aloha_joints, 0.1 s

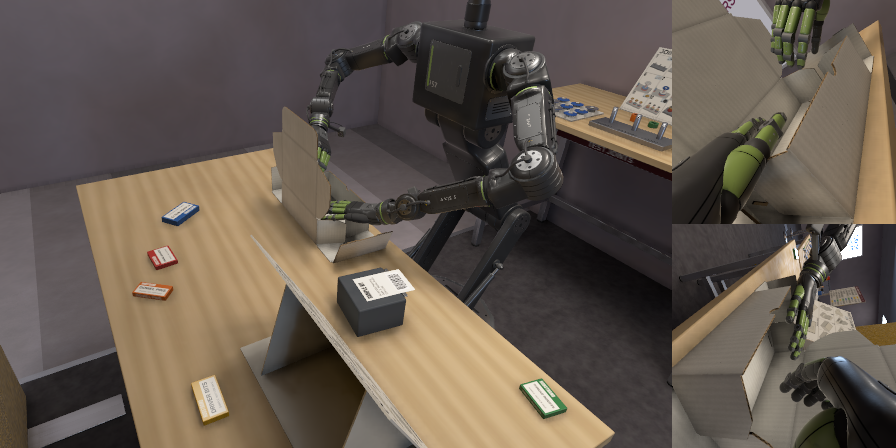R joints 41 63 -69 116 63 -20 -52, 452 -159 96, 64 9 -76, 0 99 12, 80, tips 15 -2 125, 23 93 126, 4 93 126, -13 95 122, -29 93 108. L joints 57 49 -99 98 37 -2 25, 449 83 15, 19 -33 -92, -51 77 -38, 30, tips 57 -103 75, 27 -143 97, 4 -154 102, -18 -145 97, -36 -120 90. Torso joints 471. Base. Camera 1045 998 729, -44 -72 -53, -87 50 3
[0.991, 0.849, -1.723, 1.712, 0.652, -0.038, 0.441, 0.31, 0.057, -0.103, 0.075, 0.027, -0.143, 0.097, 0.004, -0.154, 0.102, -0.018, -0.145, 0.097, -0.036, -0.120, 0.090, 0.716, 1.102, -1.209, 2.019, 1.107, -0.357, -0.904, 0.84, 0.015, -0.002, 0.125, 0.023, 0.093, 0.126, 0.004, 0.093, 0.126, -0.013, 0.095, 0.122, -0.029, 0.093, 0.108, 0.471, 0.000, 0.000, 0.000]

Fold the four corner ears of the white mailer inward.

[0.958, 0.837, -1.714, 1.681, 0.639, -0.032, 0.431, 0.33, 0.057, -0.103, 0.075, 0.027, -0.143, 0.097, 0.004, -0.154, 0.102, -0.018, -0.146, 0.097, -0.036, -0.118, 0.092, 0.834, 1.163, -1.274, 2.002, 1.627, -0.369, -1.243, 1.00, 0.015, -0.012, 0.123, 0.021, 0.105, 0.124, 0.004, 0.106, 0.125, -0.013, 0.107, 0.121, -0.028, 0.104, 0.102, 0.470, 0.000, 0.000, 0.000]
